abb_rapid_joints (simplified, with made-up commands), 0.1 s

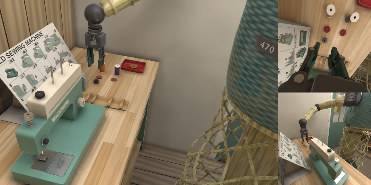R joints 105 117 48 112 72 67 -47, 308 -721 124, 0 0 -100, -75 66 1, 37. Torso joints 843. Base. Camera 634 264 694, -41 -70 -58, -89 45 9
MoveAbsJ [105.1,117.2,48.5,112.4,72.0,67.4,-47.4], v10, fine, tool0;
g_MoveTo 37.3;
Set_torso [842.9];
Set_base [0.0,0.0,0.0];

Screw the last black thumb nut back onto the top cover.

MoveAbsJ [105.4,116.0,45.0,110.3,71.1,64.1,-48.8], v200, fine, tool0;
